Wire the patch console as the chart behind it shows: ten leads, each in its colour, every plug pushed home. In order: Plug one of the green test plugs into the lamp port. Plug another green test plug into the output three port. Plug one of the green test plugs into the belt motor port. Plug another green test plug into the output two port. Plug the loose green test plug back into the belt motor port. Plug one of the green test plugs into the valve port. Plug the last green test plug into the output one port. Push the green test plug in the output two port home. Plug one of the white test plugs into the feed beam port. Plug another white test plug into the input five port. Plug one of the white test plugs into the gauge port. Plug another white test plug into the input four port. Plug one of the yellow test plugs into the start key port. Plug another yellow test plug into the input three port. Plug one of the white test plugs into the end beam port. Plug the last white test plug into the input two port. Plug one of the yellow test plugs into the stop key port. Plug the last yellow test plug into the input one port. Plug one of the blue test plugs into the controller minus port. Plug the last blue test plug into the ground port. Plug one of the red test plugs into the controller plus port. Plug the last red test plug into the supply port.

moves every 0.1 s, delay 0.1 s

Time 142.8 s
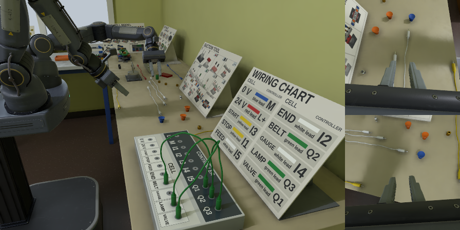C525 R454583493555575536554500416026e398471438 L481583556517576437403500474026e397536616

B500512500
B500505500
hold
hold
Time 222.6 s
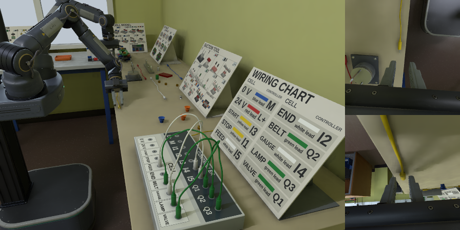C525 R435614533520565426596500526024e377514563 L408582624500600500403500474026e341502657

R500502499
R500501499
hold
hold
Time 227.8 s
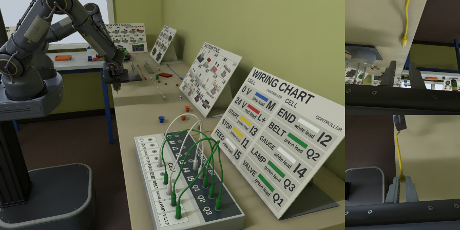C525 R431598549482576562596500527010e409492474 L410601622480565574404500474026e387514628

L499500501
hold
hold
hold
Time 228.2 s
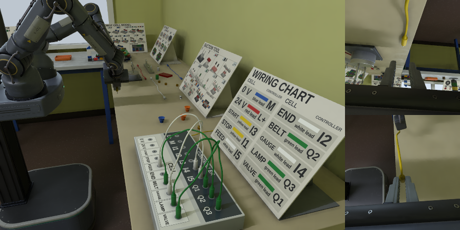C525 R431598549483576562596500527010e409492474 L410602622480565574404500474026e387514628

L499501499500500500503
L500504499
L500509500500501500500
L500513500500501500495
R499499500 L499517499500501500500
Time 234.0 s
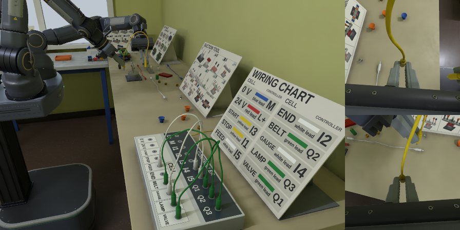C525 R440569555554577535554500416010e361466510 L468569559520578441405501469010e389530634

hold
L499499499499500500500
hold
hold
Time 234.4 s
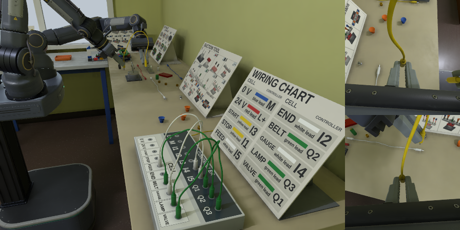C525 R440569555554577535554500416010e361466510 L468568559520577439405500469010e389531635

hold
B500498500
B500493500
B501485500
B501477500
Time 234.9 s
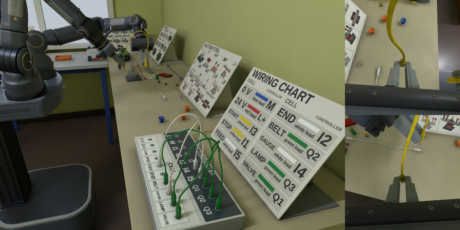C525 R441569554554577535554500416010e361466509 L468568557520576439405500469010e389531633

B502469500
B502462500
B502454500
B502448499
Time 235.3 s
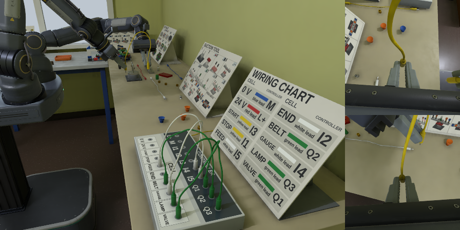C525 R446569538554577535554500416010e367466493 L473568542520577439405500469010e395531617

B503442499
B503438499
B504433500
B504431500
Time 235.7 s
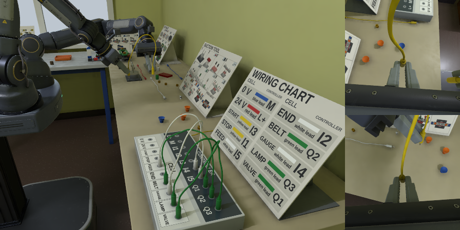C525 R454569514554577535554500416010e375466469 L482568517520577439405500469010e403531593

B504427499
B503425499
B503426499
B504426500
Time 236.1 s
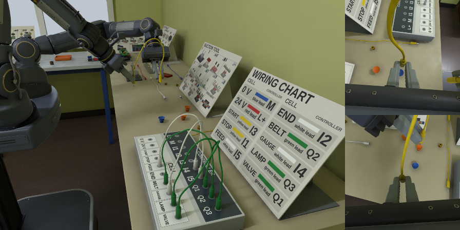C525 R463569488554577535554500416010e382466447 L490568491520577439405500469010e411531571

B504427500
B504429500
B503431499
B503434499
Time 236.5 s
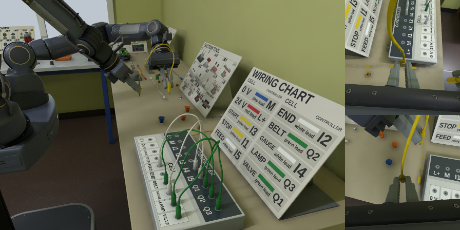C525 R474569456554577535554500416010e394466412 L501568459520577439405500469010e423531536

B503441499
B503446500
B502451500
B502458500
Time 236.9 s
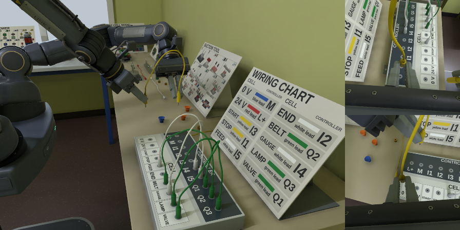C525 R481569436554577535554500416010e400466394 L508568439520577439405500469010e429531518

B502466499
B501474500
B501481500
B501489500
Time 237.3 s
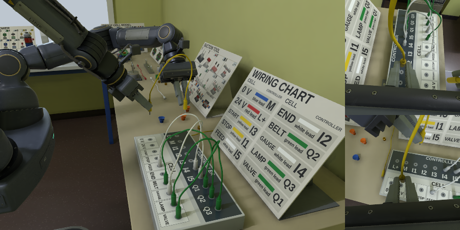C525 R485569422554577535554500416010e405466378 L512568426520577439405500470010e434531502

hold
hold
hold
hold
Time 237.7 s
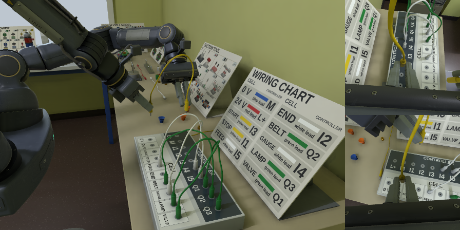C525 R485569422554577535554500416010e406466378 L513568425520577439405500470010e435531501

hold
hold
R500502499 L499502498
R500506498 L499506495
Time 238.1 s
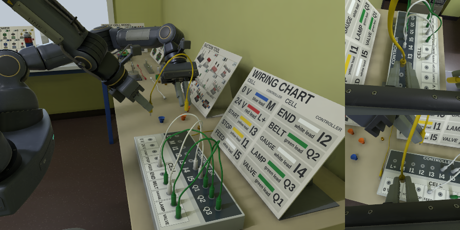C525 R485569422554577535554500416010e405466378 L513568425520577439405500470010e435531501

R501512497 L500512490
R501517497 L501516485499500500500
R502521496501500499500 L502522481
R502523496 L503525479499500499500
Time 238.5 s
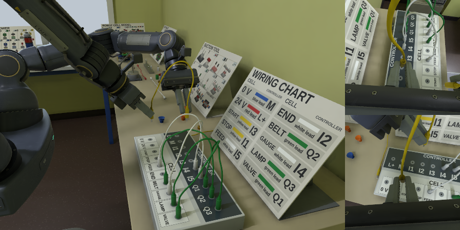C525 R486576421554577534554500416010e420468368 L513576420519576438405500470010e437534499

R502524496501499499500 L503525480499500499500
R501525497501499499500 L502524484499500499500
R500523497 L502524486
R499521498 L502525486e507519490
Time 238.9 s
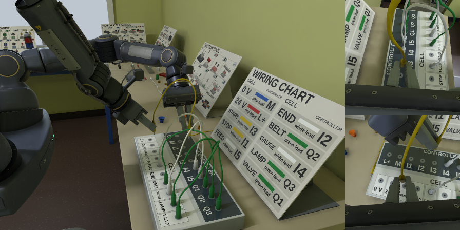C525 R487586419555575536554500416010e435475363 L515586412520575437405500470010e440540495

R499517499 L502524488
R499515500 L501521491
R499512500 L500516495
R499510500 L500511498
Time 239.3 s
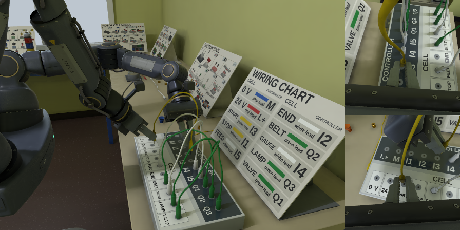C525 R488593419555575536554500416010e441480364 L516595408520575437405500470010e441546492

R499509500500500499500 L499507499
R499507499 L499504499
R499506499
R499503499
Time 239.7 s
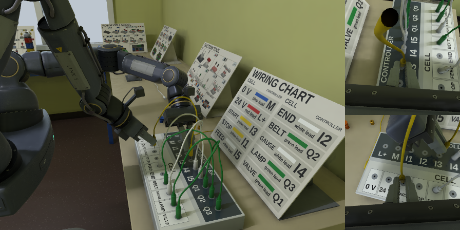C525 R487596419556575536554500416010e444482364 L516598408520575437405500470010e442547492

hold
hold
hold
hold
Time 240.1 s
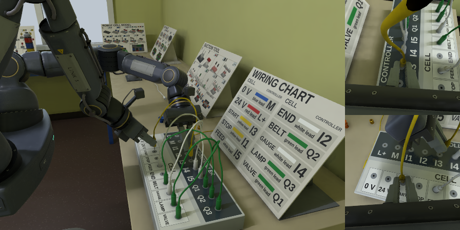C525 R487597419556575536554500416010e445483364 L516597408520575437405500470010e442547492

hold
R499500500
L499500500
R499501500 L499501500
R499501500 L499502500
R499501500 L499503500
R499502500 L499503500
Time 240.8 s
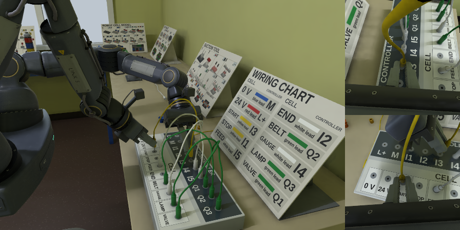C525 R487598419556575536554500416010e446483364 L516599408520575437405500470010e442547492

R499503499 L499504501
R499503499 L499504501
R499502500 L499503501
R499502501 L498502501
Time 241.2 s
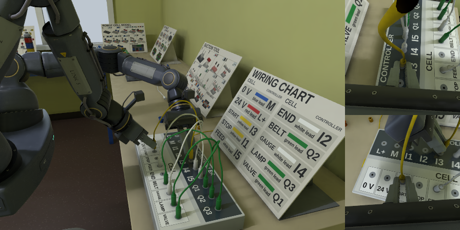C525 R487599418556575536554500416010e447484365 L516600408521575437405500470010e442548492

R499502501
R498502500
hold
hold
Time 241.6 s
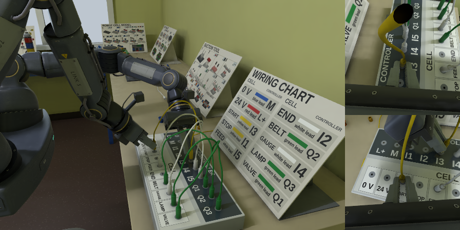C525 R487599418556575536554500416010e448485365 L516600408521575437405501469010e441548492

R498502500 L499502500
R498504500 L499504500
R499505500 L500506500
R499506500 L500506500
R499506500 L499507500
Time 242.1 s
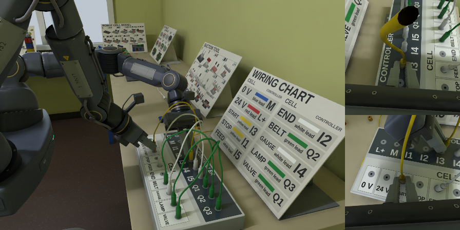C525 R487601418556574536554500416010e449486365 L516601408520575437405500470010e442549492

R499507500 L499508500
R499509500 L499510500
R499509500 L499510500
R499508500 L499508500
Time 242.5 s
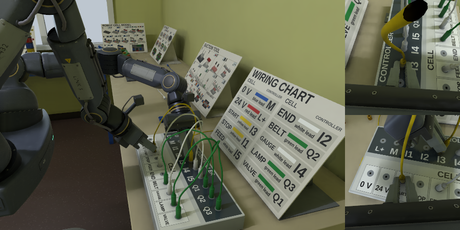C525 R487602419557574536554500416011e451488365 L516602408521574436405500470010e442550492

L499509500
R499509500
hold
hold
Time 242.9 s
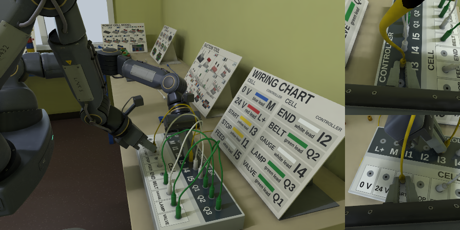C525 R487602419558573536554499416011e451488365 L516602408521574436405501469010e442551492

R498507500
R499506500 L499507500
R499504500 L499505500
R499502500 L499503501
R499501500 L499502501
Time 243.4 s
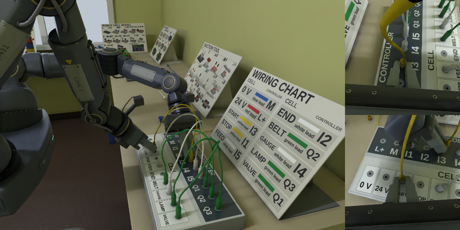C525 R488602419557574536554500416010e451488365 L516603408521574436405500470010e442550492

R499500499 L499500501
L499499501
L499498501
hold
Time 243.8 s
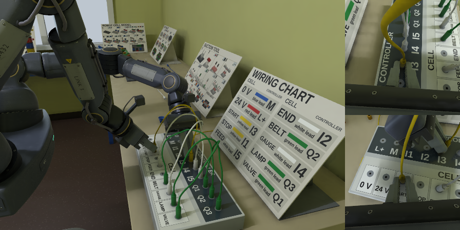C525 R488602419556575536554500416010e450487365 L516602408520575437405500470010e442549492

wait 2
R498501500 L499499501
L500500501
R498502500 L500501501
hold
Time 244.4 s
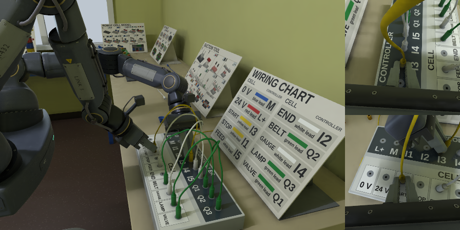C525 R488602419556574536554500416010e450487366 L516602408520575437405500470010e442549491

hold
R498502499500500501515 L500501501500500500515
R498502499500500501511 L499501501500500500512
hold
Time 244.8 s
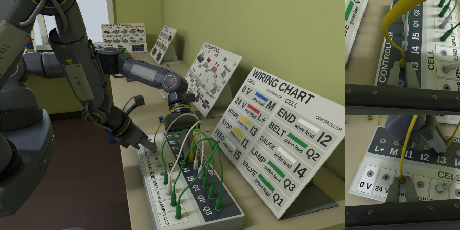C525 R488602419557574536554500416010e451487365 L516602408520575436405500470010e442550491

hold
hold
L499499499
hold
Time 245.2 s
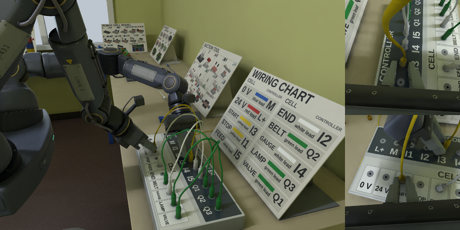C525 R488602419557574536554500416010e451487365 L516603408520575437405500470022e442550492

hold
hold
R500499501
hold
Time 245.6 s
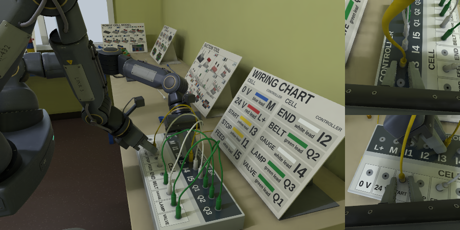C525 R487603418556575536554500416021e451487365 L516603408520575437405500470022e442550492

hold
hold
R497499499 L498500502
R495498497 L497500506
R491497496 L496499511
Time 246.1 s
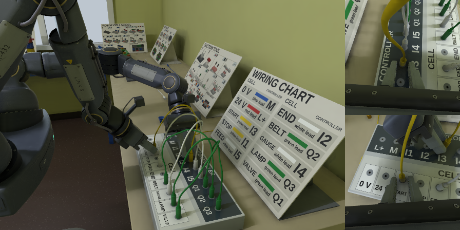C525 R487603418556575536554500416021e451487365 L516603409520575437405500470022e442550492

R488496494 L494498515
R485495492 L493498519e492502515
R485493490e495494491 L492497522
R485490491 L492494523
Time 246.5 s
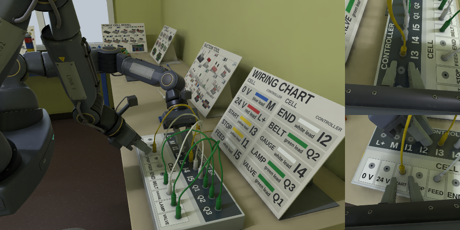C525 R481600415556575536554500416021e449485363 L513602417520575437405500470022e438550499

R485488492500500500504 L492491522500500500504
R486481493 L493483523
R487478494 L493478524
R489476493 L492472527
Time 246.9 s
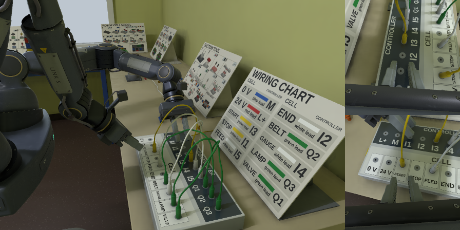C525 R476593412556575536554500416026e440478358 L510596427520575437405500470026e433546506

R490478493 L491470526
R492480494 L492473525
R491482495 L493478522e489492512
R493486497 L494485516
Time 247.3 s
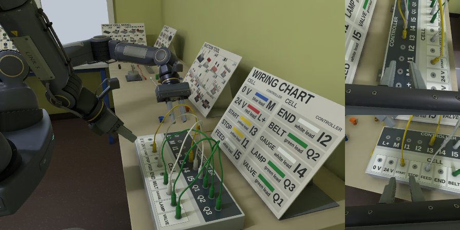C525 R473586410556575536554500416025e432473354 L508587436520575437405500470026e429541512

R495491498 L496490509
R498495499 L498495504
R499498499 L499498501
hold
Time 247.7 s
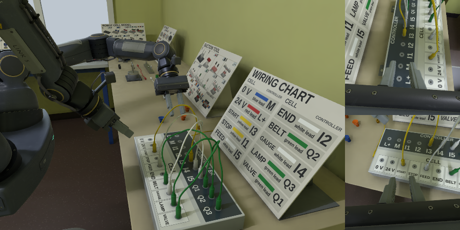C525 R471583409556575536554500416025e425471352 L507583440520575437405500470026e426539514

hold
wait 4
B500501500
B501506500
B502513500
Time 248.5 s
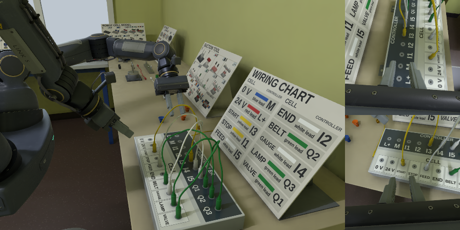C525 R471583409556575536554500416025e426471352 L506583440520575437405500470026e426539514

B502521500
B503529500
B504536500
L499499501 B504541500
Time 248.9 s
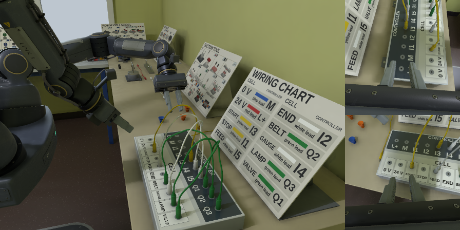C525 R469583421556575536554500416025e424471364 L505583451520575437405500470026e424539526

B505547500
B506553500
B506558501
B506563501
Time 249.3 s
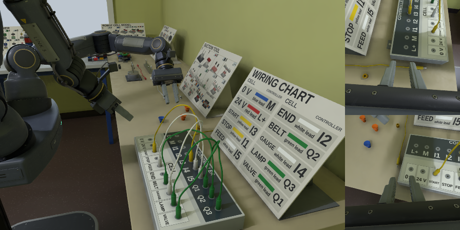C525 R466583442556575536554500416025e420471385 L501583472520575437405500470026e421539547

B507567500
B508571500
B508572500
B508575501
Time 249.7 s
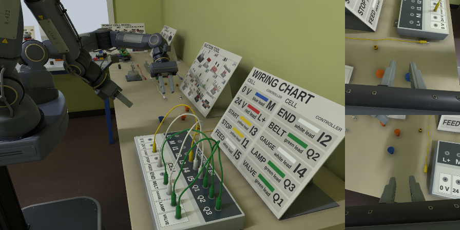C525 R461583471556575536554500416025e415471414 L496583501520575437405500470026e416539576

B507574501
B508575500
B508575500
B508573500
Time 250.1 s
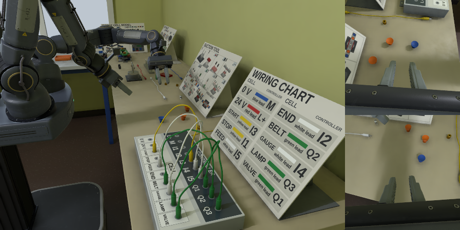C525 R456583498556575536554500416025e411471437 L491583528520575437405500470026e411539599

B507574500
B507569501
B507567501
B507563500
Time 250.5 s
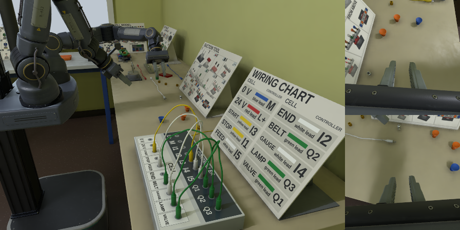C525 R451583531556575536554500416025e405471474 L486583562520575437405500469026e405539636

B506558500
B506552500
B505547500
B504541500
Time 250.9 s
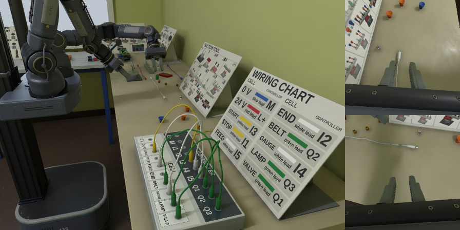C525 R447583553556575536554500416025e401471496 L482583584520575437405500469026e401539658

B503535500
B503528500
B503521500
B502513501
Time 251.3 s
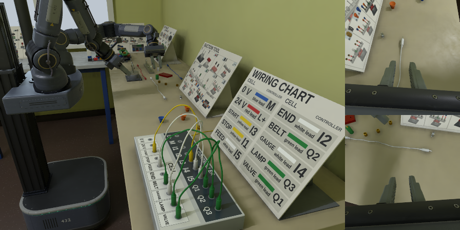C525 R445583565556575536554500416025e399471508 L480583596520575437405500469026e399539670

B501506500
hold
hold
hold
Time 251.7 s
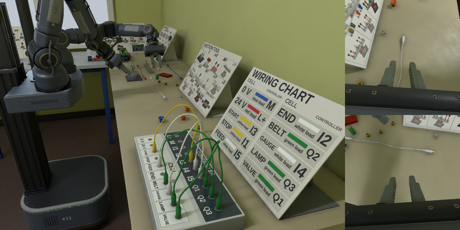C525 R445583566556575536554500416025e399471509 L480583597520575437405500469026e399539672

hold
L498499504501500500500
L496498509503500501500
L492498518507500502500
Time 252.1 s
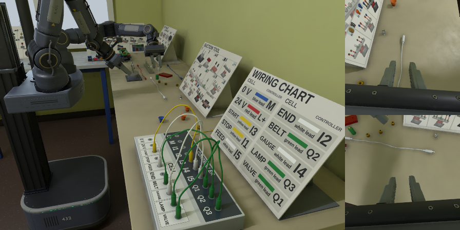C525 R445583567556575536554500416025e399471509 L479583598520575438405500469026e399539672

L490497524509501503500
R500500500499499500500 L488497530511501503500
R502502500497498501500 L486496534513501504500
R505504499493496503500 L485497536514501504500e491482503
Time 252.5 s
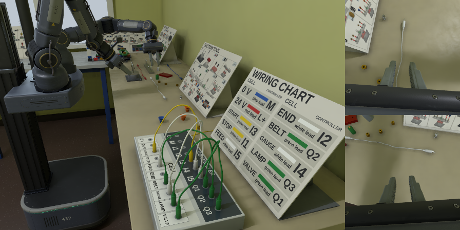C525 R445583567555576535555499417025e399471510 L475582611516585450404500470026e395531674

R507506499490494504500 L486497537514501504500
R509506499488493505500 L486498537514501504500
R511507498487492505500e488494545 L487497536513500504500
R509509499489493506500 L488498530511500503500
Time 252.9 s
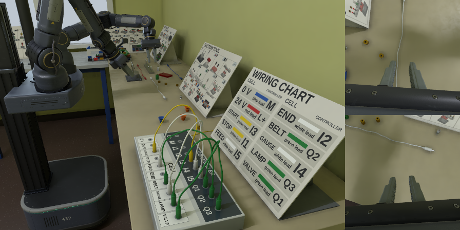C525 R449586566546584527563490423025e395469522 L469581626510594467404500471026e391523675

R508506500491495504500e471503575 L491499523509500503500e496494501
R509500501493495501500e468509570 L492499519507501502500
R509498499494496500500 L492498517506501502500
R510502498492495502500 L491496522509501502500
